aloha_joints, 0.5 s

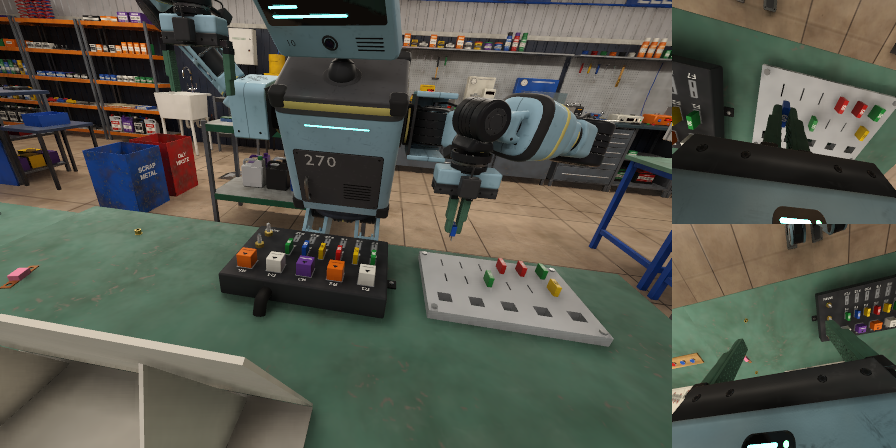R joints 20 137 43 114 -37 92 -133, 350 -253 335, 0 0 -100, 0 100 0, 110. L joints 121 67 -81 130 -82 98 -116, 389 287 110, 0 0 -100, 0 100 0, 8. Torso joints 378. Base. Camera 969 126 371, -89 -12 -44, -17 98 6
[2.115, 1.161, -1.406, 2.265, -1.432, 1.717, -2.024, 0.07, 0.355, 2.383, 0.757, 1.990, -0.643, 1.605, -2.315, 1.00, 0.378, 0.000, 0.000, 0.000]

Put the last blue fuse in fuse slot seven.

[2.111, 0.828, -1.421, 2.200, -1.445, 1.701, -1.756, 0.00, 0.349, 2.381, 0.753, 1.998, -0.647, 1.596, -2.313, 1.00, 0.382, 0.000, 0.000, 0.000]
